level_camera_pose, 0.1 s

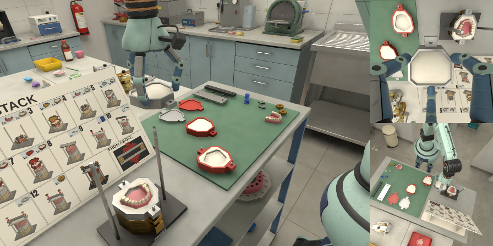R -82 206 471, 0 100 1, -95 0 -30, 82, tips 0 -50 146, 42 23 147, -43 24 147. Base. Camera 476, -3 53 84, 100 5 0
R480551368500600501405500470082t500500500i500500500m500500500 B500500500

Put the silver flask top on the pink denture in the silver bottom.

R476547357500600500405500470067t500522496i469484491m532483491
